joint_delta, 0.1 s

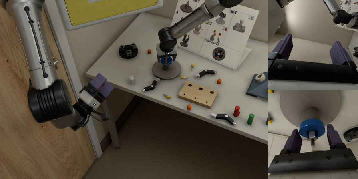R joints 9 47 -81 96 -2 -53 -82, 231 -279 80, 30 -8 -95, 23 97 -1, 64. L joints -56 1 -4 92 123 -91 105, -28 69 290, 38 -85 37, 37 -23 -90, 94. Torso joints 684. Base. Camera -833 138 1100, 66 -15 -73, -30 -95 -9

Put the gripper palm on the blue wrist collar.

R497523501557502467500483 B500500500
